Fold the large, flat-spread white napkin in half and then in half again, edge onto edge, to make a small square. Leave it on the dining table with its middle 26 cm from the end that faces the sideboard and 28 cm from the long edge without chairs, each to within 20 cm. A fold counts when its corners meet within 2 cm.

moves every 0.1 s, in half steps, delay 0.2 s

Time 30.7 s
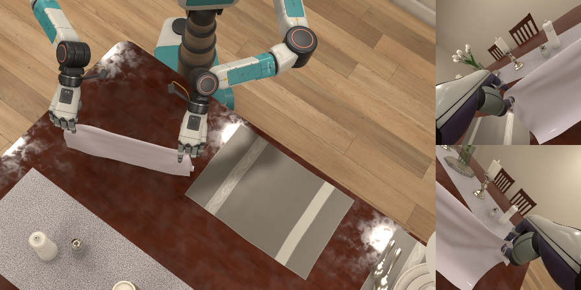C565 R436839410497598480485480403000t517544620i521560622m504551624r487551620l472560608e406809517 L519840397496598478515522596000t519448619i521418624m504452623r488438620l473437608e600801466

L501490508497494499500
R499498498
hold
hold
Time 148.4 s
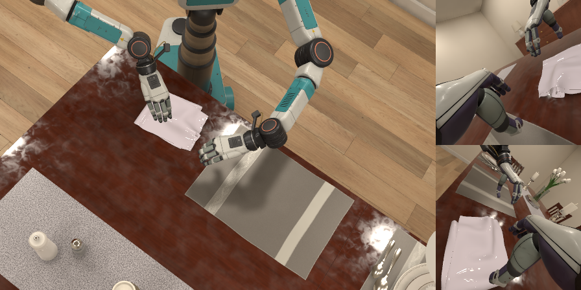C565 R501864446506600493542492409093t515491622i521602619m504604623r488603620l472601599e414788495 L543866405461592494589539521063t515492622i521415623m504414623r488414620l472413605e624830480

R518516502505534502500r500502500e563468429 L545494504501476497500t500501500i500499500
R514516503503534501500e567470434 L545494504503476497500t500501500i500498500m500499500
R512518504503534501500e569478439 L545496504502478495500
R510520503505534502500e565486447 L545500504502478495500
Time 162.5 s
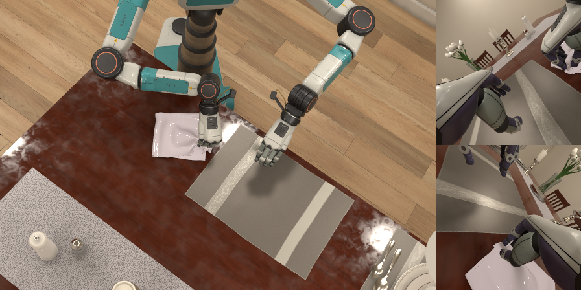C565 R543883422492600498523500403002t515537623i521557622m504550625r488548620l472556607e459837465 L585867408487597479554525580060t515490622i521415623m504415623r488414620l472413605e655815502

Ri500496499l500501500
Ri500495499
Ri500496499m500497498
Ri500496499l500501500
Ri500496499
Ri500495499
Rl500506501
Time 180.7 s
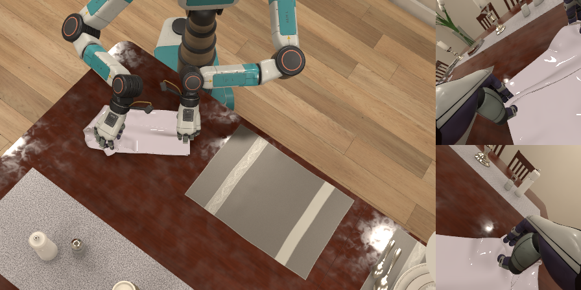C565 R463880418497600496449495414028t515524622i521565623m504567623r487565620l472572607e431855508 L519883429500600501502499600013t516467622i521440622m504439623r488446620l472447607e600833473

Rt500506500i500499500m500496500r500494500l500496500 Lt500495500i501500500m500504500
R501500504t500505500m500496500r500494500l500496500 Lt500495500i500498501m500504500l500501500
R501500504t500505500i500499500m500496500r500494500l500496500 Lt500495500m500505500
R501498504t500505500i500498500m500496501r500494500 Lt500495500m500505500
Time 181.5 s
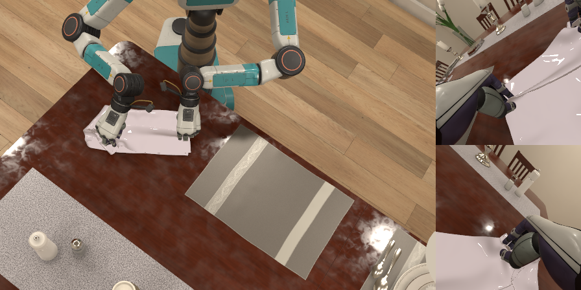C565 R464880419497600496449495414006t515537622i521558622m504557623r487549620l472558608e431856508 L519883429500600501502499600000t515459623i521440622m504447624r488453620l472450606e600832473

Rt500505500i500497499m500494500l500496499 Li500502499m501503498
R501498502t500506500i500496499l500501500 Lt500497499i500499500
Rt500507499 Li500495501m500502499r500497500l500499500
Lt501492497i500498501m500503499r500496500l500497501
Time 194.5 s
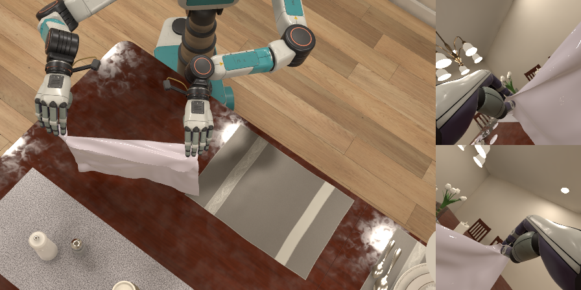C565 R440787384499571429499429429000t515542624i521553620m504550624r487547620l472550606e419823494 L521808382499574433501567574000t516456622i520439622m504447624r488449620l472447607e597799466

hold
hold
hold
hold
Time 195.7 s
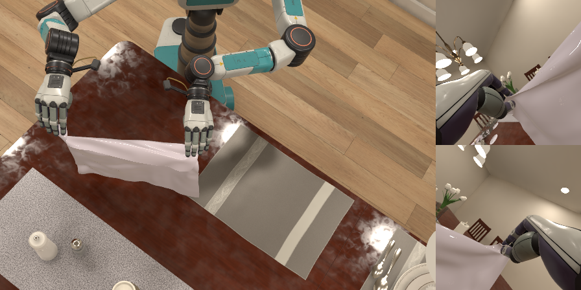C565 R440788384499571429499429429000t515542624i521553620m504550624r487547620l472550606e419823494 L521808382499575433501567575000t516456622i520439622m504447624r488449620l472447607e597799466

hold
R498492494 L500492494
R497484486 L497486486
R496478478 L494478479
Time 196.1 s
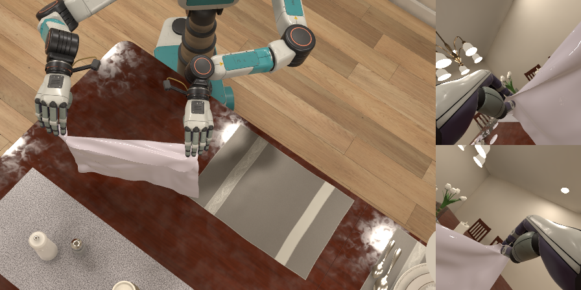C565 R440787383499571429499429429000t515542624i521553620m504550624r487547620l472550606e419823494 L521807382499575433501567575000t516456622i520439622m504447624r488449620l472447607e597799466

R495476470 L493474471
R492472456 L492472456
R487476445 L489476444e460470501
R488496447 L488496447e460468502
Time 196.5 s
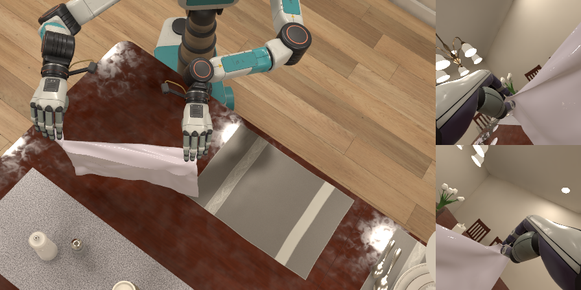C565 R439783379499571430499430429000t516542624i521553620m504550624r487547620l472550606e421821488 L520803377499575433501567575000t516456622i520439622m504447624r488449620l472447607e594796465

R489518461500502500500 L489516461503500501500e467490502
R494536496504502499500 L492536497504500500500e489512498
R497546531506500500500 L499548530504500500500e521522498
R500548549504500500500 L502548549504500500500
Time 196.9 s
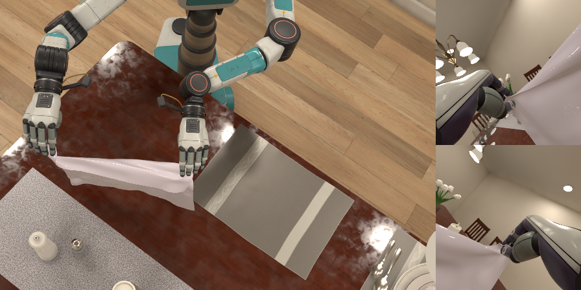C565 R436784367499572430499430428000t516542624i521553620m504550624r487547620l472550606e427819480 L517804366499576435501565576000t516456622i520439622m504447624r488449620l472447607e585792465

R501546553504500500500 L501548553506500500500
R502548551509500501500 L500548551506500500500e528534500
R502546551511500500500 L502548551506500500500
R503546552510500498500 L503546552508500499500
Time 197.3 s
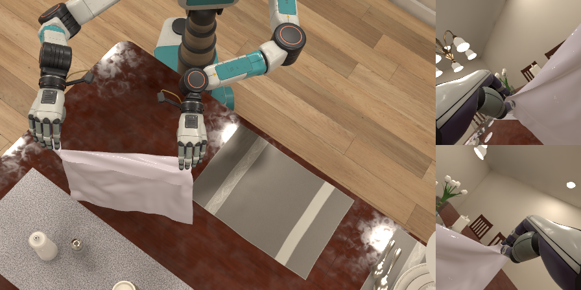C565 R436795378499575433499433425000t515542624i521553620m504550624r487547620l472550606e421823490 L517815376499578438501562578000t516456622i520439622m504447624r488449620l472447607e590797465

R501544553508500499500 L501544553508500499500
R500546551511500500500 L500548551508500499500
R502548549511500500500 L500548549508500499500
R502548549511498500500 L500548551509500501500e512518504
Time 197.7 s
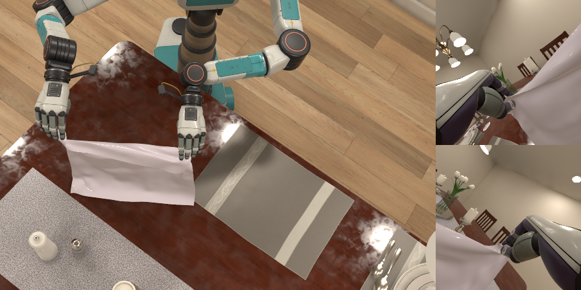C565 R436806389499579439498439421000t515542624i521553620m504550624r487547620l472550606e414825503 L517826388499581442501558581000t516456622i520439622m504447624r488449620l472447607e596804466

R500548551513498499500 L500546551509500501500
R500546551513500499500 L502546551508500499500
R502548549513500499500 L502548549510500498500
R502548549513500501500 L502548549511500500500
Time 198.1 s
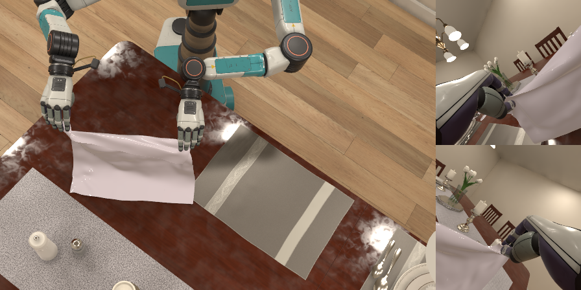C565 R436815399499583444499444417000t515542624i521553620m504550624r487547620l472550606e413830513 L517835398499584447501554584000t516456622i520439622m504447624r488449620l472447607e599809467

R500548549515500501500 L502546549511500500500e506520504
R500548549515500501500 L502546549510500498500e504518505
R502548549515500499500 L500546549511500500500e504522505
R502548551515500499500 L500546549511500500500
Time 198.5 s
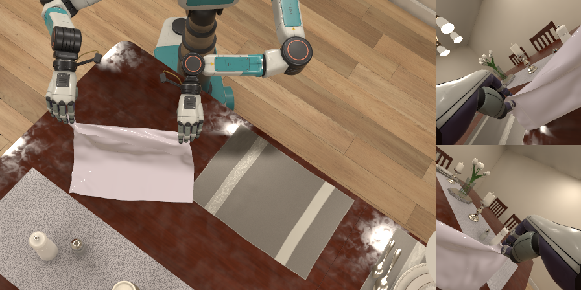C565 R436828412499589454499454411000t516542624i521553620m504550624r487547620l472550606e415839521 L518848410499589454501546589000t516456622i520439622m504447624r488449620l472447607e601815468

R502548549515500501500 L503544546510500498500
R500546549515500501500 L502542544511500500500
R500546551515500501500 L501540542511500500500
R502546551517500500500 L501540540510500498500
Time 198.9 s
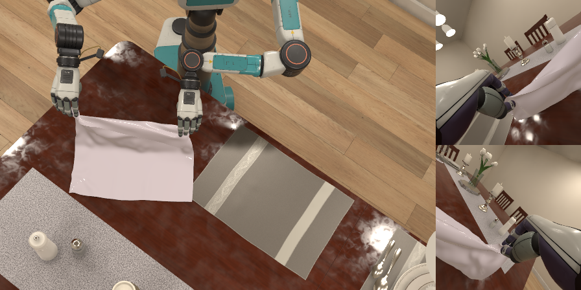C565 R437839423499593464499464407000t516542623i521553620m504550624r487547620l472550606e417845530 L518858421499592461502539592000t516456622i520439622m504447624r488449620l472447607e602820469

R502546551517500500500 L500538539510500498500e498516505
R500546549517500500500 L500534539511500500500
R500544551519500499500 L501530536511500500500
R502544551519500499500 L502530533511500500500
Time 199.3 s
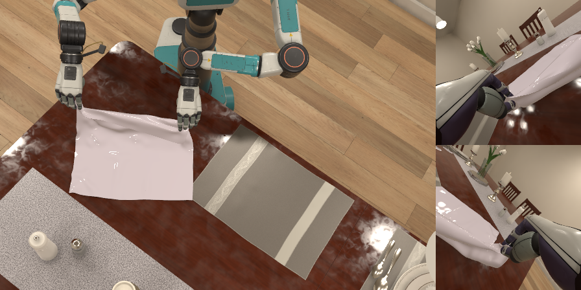C565 R437849435500597475499475403000t516542623i521553620m504550624r487547620l472550606e420849539 L518867430500595468502532595000t516456622i520439622m504447624r488449620l472447607e602826471

R502546549520500501500 L501528530508500499500
R500546549522500500500 L500526528508500499500
R502546549523500500500 L499522526509500501500
R502548549523500500500 L500516522509500501500
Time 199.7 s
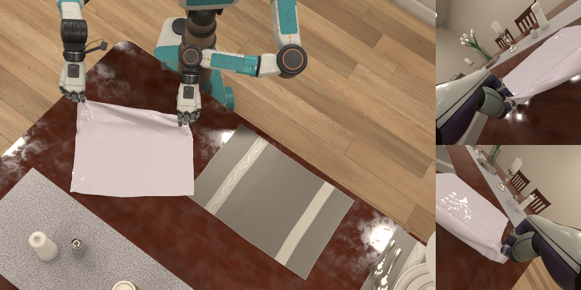C565 R437860447499599489498489401000t516542623i521553620m504550624r487547620l472550606e422851547 L518874438500597475502525597000t516456622i520439622m504447624r488449620l472447607e602830472

R503548546523500500500 L501514519508500499500e498502501
R501542542522500500500 L501510515
R501534536519500499500 L500506511504500500500
R501526525515500499500 L500504506
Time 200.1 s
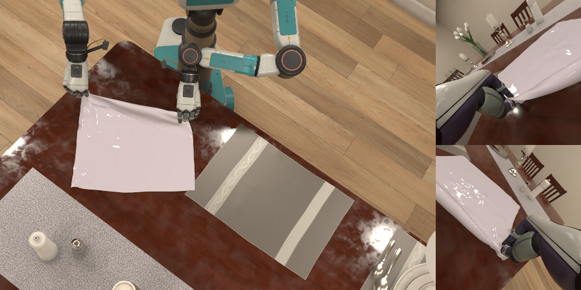C565 R437870458500600507498507400000t516542623i521553620m504550624r487547620l472550606e423851553 L518878443500598481502519598000t516456622i520439622m504447624r488449620l472447607e602833473

R500520517511500500500 L501502504502500499500
R501510508506500500500 L501502502502500499500
R501500504
L500498500
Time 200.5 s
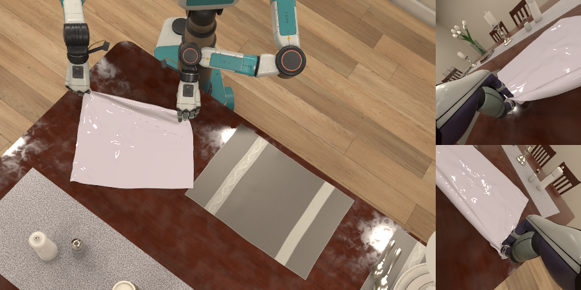C565 R437876463500599517498517401000t516542623i521553620m504550624r487547620l472550606e423850556 L518879444500599483502517599000t516456622i520439622m504447624r488449620l472447607e602833474

hold
R500500500
hold
hold
R500500500
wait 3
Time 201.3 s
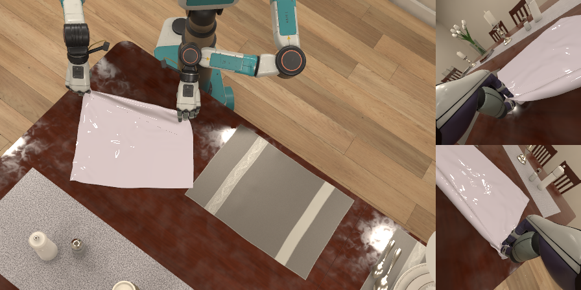C565 R438876463501598517498517402000t516542623i521553620m504550624r487547620l472550606e423850556 L518879444500599483502517599000t516456622i520439622m504447624r488449620l472447607e602833474

R499488498497500499500 L501492502501500502500
R499474496495498498500 L501482502
R498458494494496496500 L501470504501500504500
R495444491491496493500 L500462506505502507500
R494428490486496491500 L498450507505502509500e510480494
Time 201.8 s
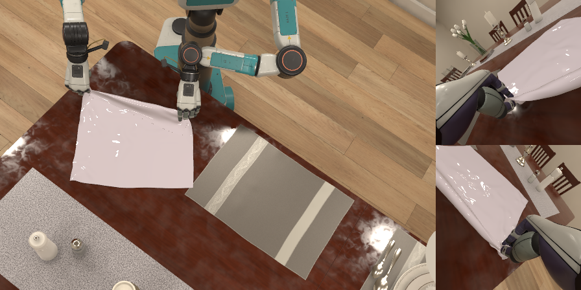C565 R437874463501599515499515401000t516542623i521553620m504550624r487547620l472550606e423850555 L518877444499599484502516599000t516456622i520439622m504447624r488449620l472447607e602833474

R494418490485496489500 L499440509507500508500e510476492
R495414491485494489500 L500436511508500510500e508476493
R495414493484494487500 L498434511508502510500
R494414496484494487500 L498432511508502510500
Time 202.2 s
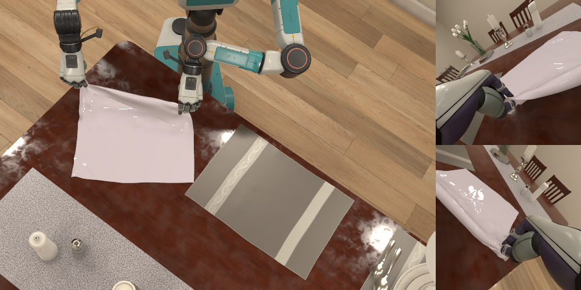C565 R436858460508600506503506400000t516542623i521553620m504550624r487547620l472550606e421849552 L518866446493599488501513599000t516456622i520439622m504447624r488449620l472447607e604829472

R493414498484492487500 L499430513509500512500e506472493
R496414501484492487500 L499428515509500512500e510450488
R497414503484492487500 L498426518509500512500e513428484
R496414506484490487500 L499426520509500512500e515418488
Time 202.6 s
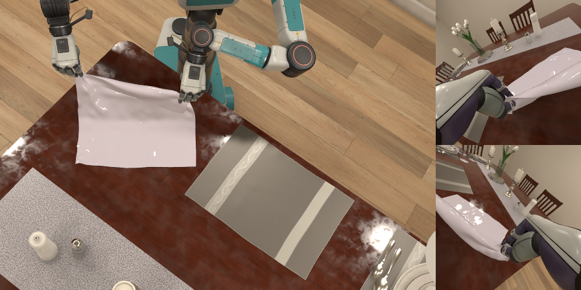C565 R436839459518598494508493401000t516542623i521553620m504550624r487547620l472550606e419847547 L517851449485599494501506600000t516456622i520439622m504447624r488449620l472447607e606823471

R495416508484490487500 L499426520509500512500e512418493
R495416510484490487500 L500426523511500511500e514426497
R496416512483488485500 L500428528511502511500e513428501
R495416519483486485500 L499426530510500509500e510430503
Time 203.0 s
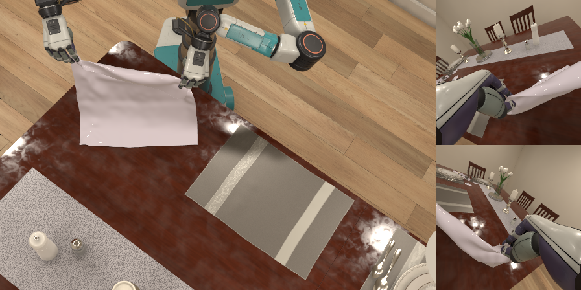C565 R435820460528595484514479403000t516542623i521553620m504550624r487547620l472550606e416844541 L517835453476597500501500600000t516455622i520439622m504447624r488449620l472447607e609806468

R496418523483486485500 L500428534509500507500e507432506
R497430527484488487500 L501438536509500507500e507442508
R498446529489490489500 L501452536508500505500
R500466528493492492500 L500468532508500503500
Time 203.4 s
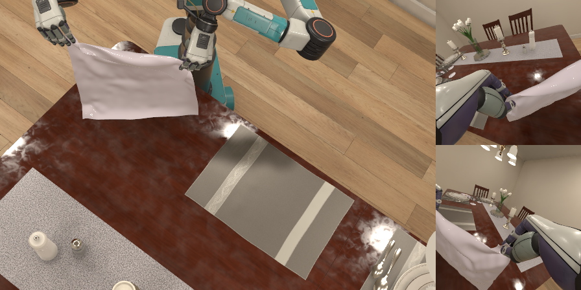C565 R434801463541588475520465409000t516542623i521553620m504550624r487547620l472550606e414839535 L516819460469595507501493600000t516455622i520439622m504447624r488449620l472447607e611791469

R499480524496494495500 L499480526e500474504
R499492515 L502492516
hold
L500500500
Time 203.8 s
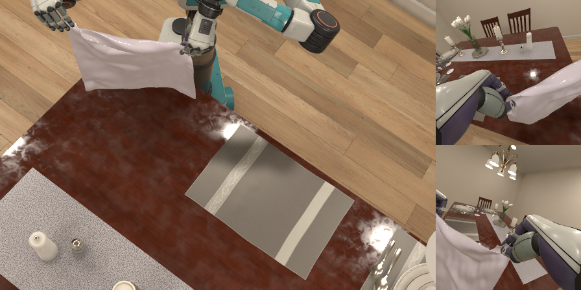C565 R434793469548584473523458412000t516542623i521553620m504550624r487547620l472550606e413838533 L516811467466593512501488599000t516455622i520439622m504447624r488449620l472447607e611784470

hold
hold
hold
R503498501
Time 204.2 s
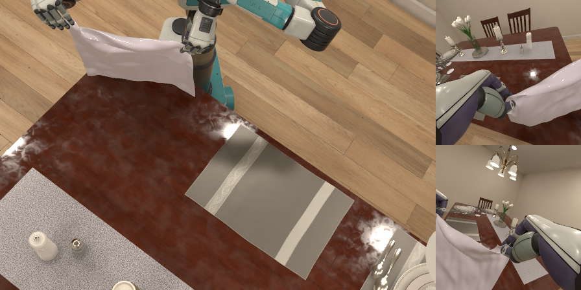C565 R434792469548584473524458412000t516542623i521553620m504550624r487547620l472550606e413838533 L516811468466593512501488599000t516455622i520439622m504447624r488449620l472447607e611783470

hold
R501498502
hold
hold
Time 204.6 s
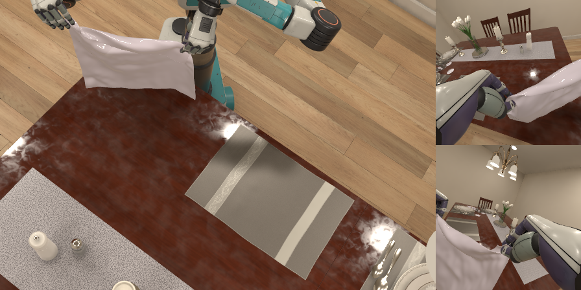C565 R435792469548584473524458412000t516542623i521553620m504550624r487547620l472550606e413838533 L516811468466593512501488599000t516455622i520439622m504447624r488449620l472447607e611783470

hold
hold
hold
hold
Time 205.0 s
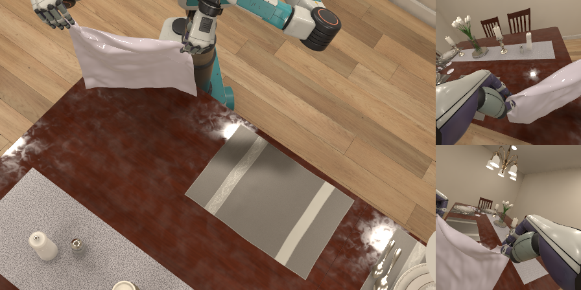C565 R435792470548584473524458412000t516542623i521553620m504550624r487547620l472550606e413838533 L516811468466593512502488599000t516455622i520439622m504447624r488449620l472447607e611783470

hold
hold
hold
hold
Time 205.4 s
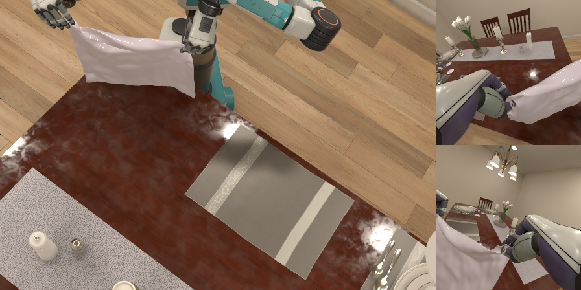C565 R435792470548584473524458412000t516542623i521553620m504550624r487547620l472550606e413838533 L516811468466593512502488599000t516455622i520439622m504447624r488449620l472447607e611783470

hold
hold
hold
hold
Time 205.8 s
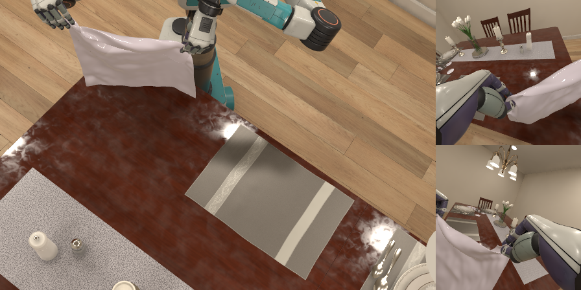C565 R435792470548584473524458412000t516542623i521553620m504550624r487547620l472550606e413838533 L516811468466593512502488599000t516455622i520439622m504447624r488449620l472447607e611783470

hold
hold
hold
hold
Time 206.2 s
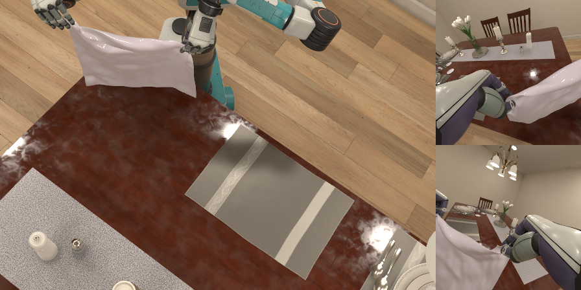C565 R435792470548584473524458412000t516542623i521553620m504550624r487547620l472550606e413838533 L516811468466593512502488599000t516455622i520439622m504447624r488449620l472447607e611783470

hold
R501512491 L501512491
R500526478498502501500 L500526478496500500500
R499538464499504503500 L499538464492500497500
R499544453500506504500 L498544456490500495500
R500548449500508504500 L500548449488500496500
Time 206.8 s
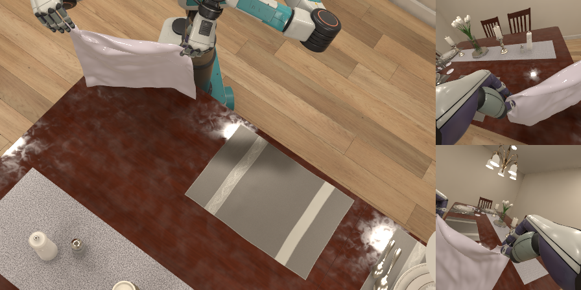C565 R435795467547584472523458412000t516542623i521553620m504550624r487547620l472550606e414839533 L516813465466594511502489599000t516455622i520439622m504447624r488449620l472447607e612785470

R501546446498508505500e508514510 L501548446486500497500
R500546444498508505500 L499546447486500497500
R500546444498508505500 L499546447486500497500
R500546444498508505500 L499546447483500496500e497518499
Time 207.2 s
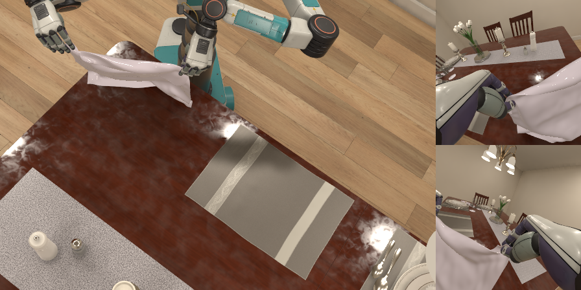C565 R434805456543585470520458412000t516542623i521553620m504550624r487547620l472550606e416843534 L516824454470595503502498600000t516455622i520439622m504447624r488449620l472447607e613791469

R501544446497508508500 L499546447481498495500
R499544447497510508500 L497546448481498495500
R498546445496510506500 L497548448481498495500
R498546445496508506500 L498546449480498493500
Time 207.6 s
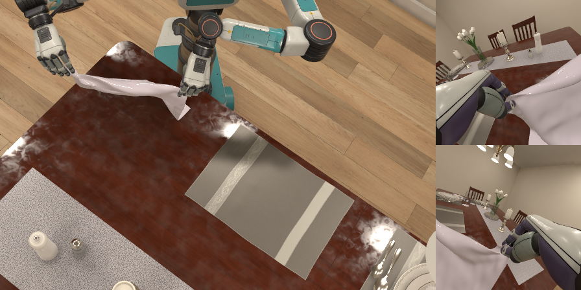C565 R434816443537587466518458411000t516542623i521553620m504550624r487547620l472550606e417845534 L516834441473596491502510599000t516455622i520439622m504447624r488449620l472447607e612796469

R499544447494510507500 L496546450477498492500e485520495
R499544447494510507500 L495546448477498492500e479522495
R500546444494510507500 L497546448478498493500e477524496
R498546445495510508500 L497544448478498493500
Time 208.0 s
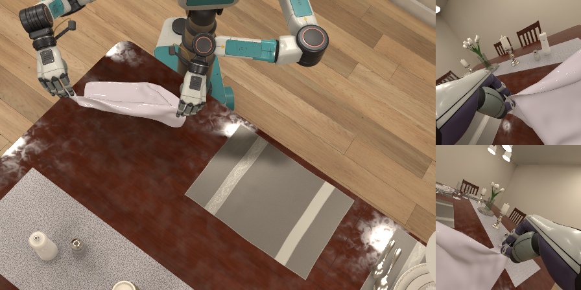C565 R434827430531587462513456411000t516542623i521553620m504550624r487547620l472550606e418847533 L515845429479595476501525597000t516455622i520439622m504447624r488449620l472447607e609801468

R498544445495510508500 L497544448480496493500
R498542445494510507500 L497542448480496493500
R498544445494510507500 L496542450480496493500e471526498
R500544444494510507500 L497540452481496495500e470524499
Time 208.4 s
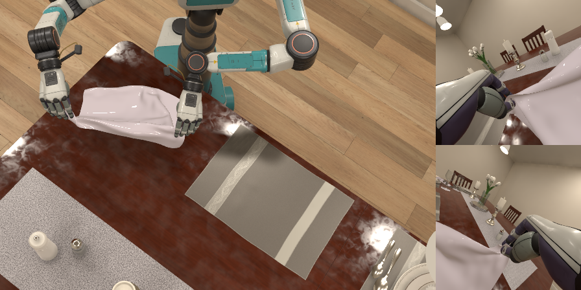C565 R433837418523587457510454412000t516542623i521553620m504550624r487547620l472550606e419848529 L515855416485591461501540592000t516455622i520439622m504447624r488449620l472447607e604807467

R500544444494512507500 L497538454483496494500e468526500
R500546444494510507500 L498536456485496495500
R499546447494510507500 L498536460488496496500
R499546447496510506500 L497534465490498495500
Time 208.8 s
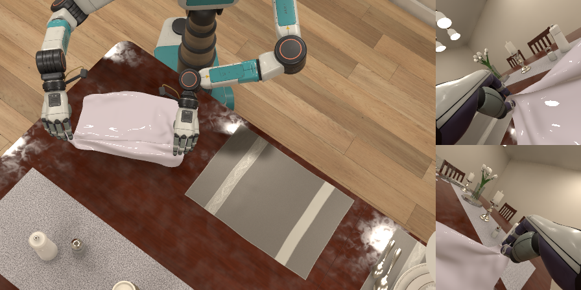C565 R433847405515587452506451413000t516542623i521553620m504550624r487547620l472550606e422850524 L514864405491585448501552585000t516455622i520439622m504447624r488449620l472447607e597813467

R501548446495508504500 L499532468490498495500
R501548446495508504500 L500528472492498497500e483542511
R500548449496508506500 L501526476495496498500e488550513
R500546449498508505500 L500522478496498500500e487540511
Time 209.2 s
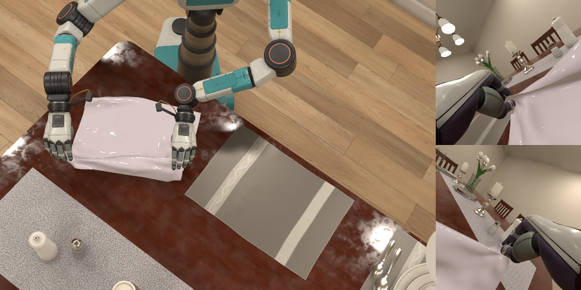C565 R433858393508586449502448414000t516542623i521553620m504550624r487547620l472550606e427854516 L514872396496581441502559581000t516455622i520439622m504447624r488449620l472447607e591820468

R499548447499508503500 L500518483497498499500e487528509
R499542453499506503500 L499510487e490520508
R501534463500504504500 L499506492499500498500e494516507
R500524472 L500502496e498514505
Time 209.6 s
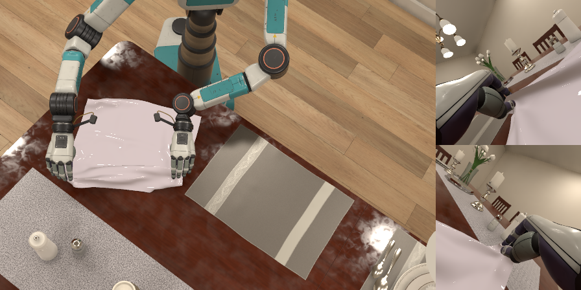C565 R433870381502585447499447415000t516542623i521553620m504550624r487547620l472550606e434858506 L514877391498579439501561579000t516455622i520439622m504447624r488449620l472447607e588828470

R498516479 L499502498e500514504
R498508490
R501502497
hold
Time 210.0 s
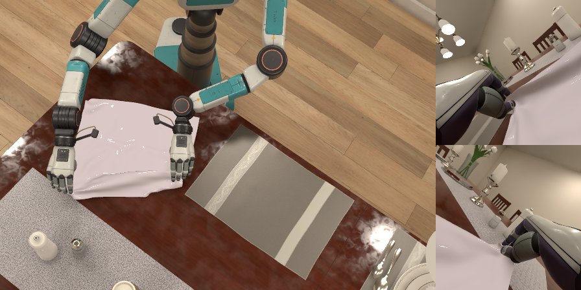C565 R432876374499585447499447415000t516542623i521553620m504550624r487547620l472550606e438858500 L514879389499579439502561579000t516455622i520439622m504447624r488449620l472447607e587832472

hold
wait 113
Rt501512495i500496499m500496498r500502500l500501501 Lt500492497i500503500m500504498r500499500l500499500
Rt500500497i500505501m500506499r499509501l498509502 Lt499504499i500497500m500495499r499492501l499492501
Rt499484499i500516502m500522501r499526502l499521502 Lt499519501i500489501m500482500r499481501l498482501
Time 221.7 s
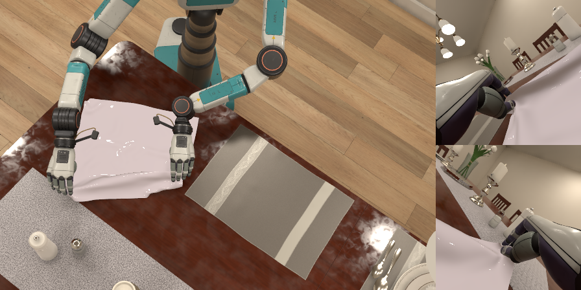C565 R433876373500585447499447415000t516542623i521553620m504550624r487547620l472550606e438858500 L514879389499579439502561579000t516455622i520438622m504447624r488449620l472447607e587832472

Rt499475500i500520503m500528501r499524500l501525500 Lt499527501i500485501m500479500r500474501l500476500
Rt500478500i500516501m500518499r501516499l502518499 Li500488500m500486499r501482499l501483499
Ri500511500m500508498r501507498l501509499 Lm500491499r501492498l501491499
Rr501505499l501504499 Ll501497499
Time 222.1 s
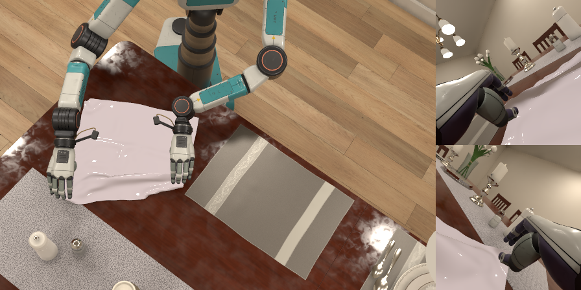C565 R433876373500585447499447415033t515524623i521570624m504574625r486572621l471573608e438858500 L514879389499579439502561579033t515475622i521426624m504429624r487426621l471426608e587832472

Rt500499500
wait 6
L500498500
R499496498 L501494497e499506503
R499488498503500501500 L501488497502500499500e502510506
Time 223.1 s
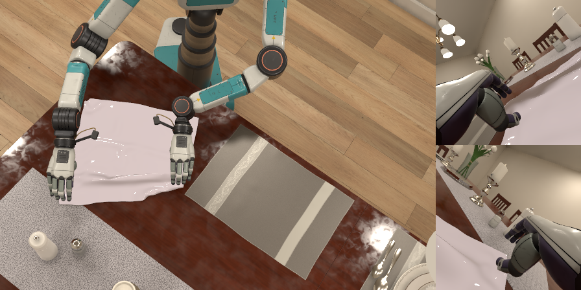C565 R432876373500585447499447415045t515517622i521578623m503577623r487578620l473579607e438858500 L514879389499579439502561579045t515482622i521422623m504423623r488422619l473420607e587832472

R499478498506500500500 L500480500508500499500e506508504
R500468500511500500500 L500470500513498499500e506502500
R501462502517500500500 L502462499515498501500e507494497
R501464502515500501500 L501464502515500501500e507488495
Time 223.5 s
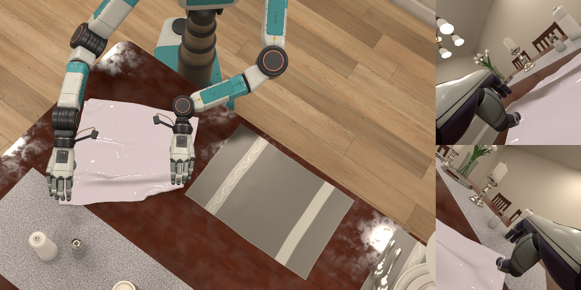C565 R432874373499586449499449414045t515517622i521578623m503577623r487578620l473579607e438856499 L514876389499581441502559581045t515482622i521422623m504423623r488422619l473420607e588833472

R499478503 L501478502
R501496502502500499500
hold
hold
